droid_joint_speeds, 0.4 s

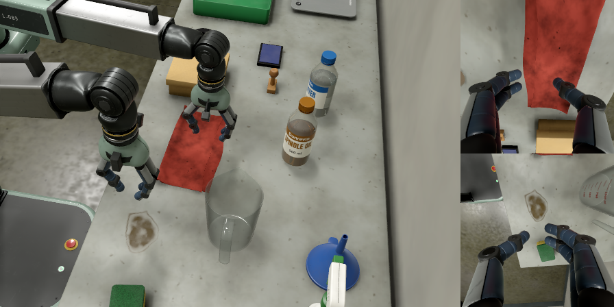R joints 9 107 139 0 -106 -8, 582 -257 183, 2 0 -100, 100 -3 2, 24, tips 0 -21 145, 12 20 146, -12 20 147. L joints -13 95 234 0 -94 11, 688 26 74, 1 0 -100, -100 2 -1, 50, tips 0 34 145, 12 -33 147, -12 -33 146. Torso joints 653. Camera 824 -842 991, -6 66 -75, 99 16 6

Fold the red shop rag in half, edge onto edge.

[0.00, 0.00, 0.000, 0.00, 0.00, 0.00, 0.81, 0.000, 0.000, 0.000, 0.000, 0.000, 0.000, 0.000, 0.000, 0.000, -0.03, -0.16, 0.001, 0.01, 0.13, 0.06, 0.60, 0.000, 0.000, 0.000, 0.000, 0.000, 0.000, 0.000, 0.000, 0.000, 0.000]
